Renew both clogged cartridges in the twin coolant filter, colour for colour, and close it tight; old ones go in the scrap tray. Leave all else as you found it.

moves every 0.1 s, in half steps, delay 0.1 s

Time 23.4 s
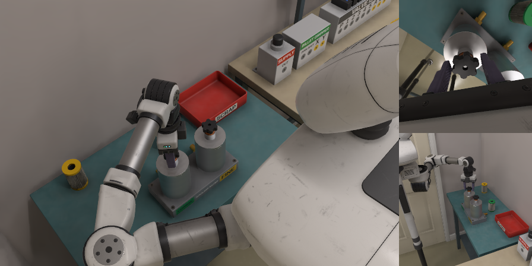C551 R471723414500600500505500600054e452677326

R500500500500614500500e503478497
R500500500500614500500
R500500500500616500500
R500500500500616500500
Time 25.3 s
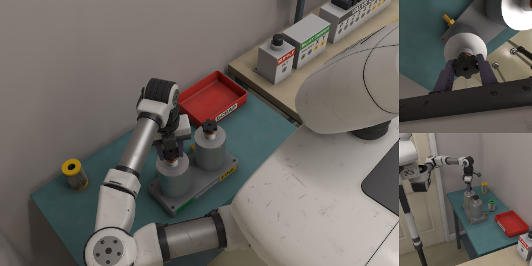C551 R471723414500600500598500520040e452679326

R500500500500400500500
R500498500500386500500
R502498501500384500500
R502498501500384500500
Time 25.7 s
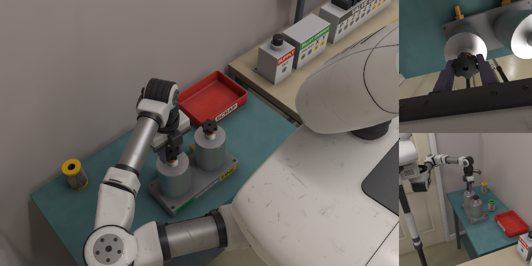C551 R471723414500600500571500571040e453676326

R502498501500384500500
R502498501500384500500
R502498501500384500500
R502498501500384500500
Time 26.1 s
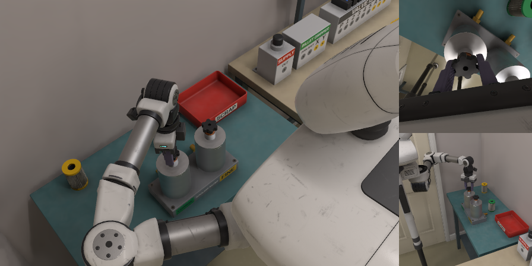C551 R471722414500600500498500600040e453670325

R502498501500384500500
R502498501500384500500
R502498501500386500500
R502498501500386500500
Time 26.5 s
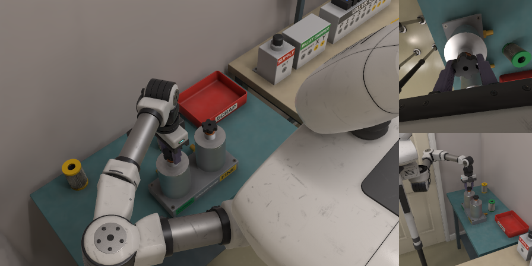C551 R471722413500600500426500567040e455664324

R502498501500384500500
R502498501500384500500
R500498503500384500500
R500498503500384500500e506480502
